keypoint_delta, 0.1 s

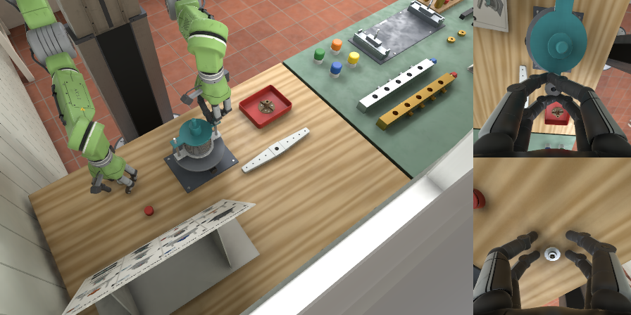R -357 886 446, 0 100 0, -100 0 8, 43, tips 19 -29 147, 18 29 146, -18 30 146, -18 -29 146. L -62 713 572, 0 100 0, -64 0 76, 0, tips 21 -2 143, 18 -9 149, -18 2 144, -18 10 148. Base. Camera 901, 0 85 52, 100 0 0

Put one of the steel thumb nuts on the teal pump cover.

R500500500495500501504500500t500499500i500500500m500500500r500500500 L499503500500499501500499501t497493496i500525486m500515491r500477488 B500500500
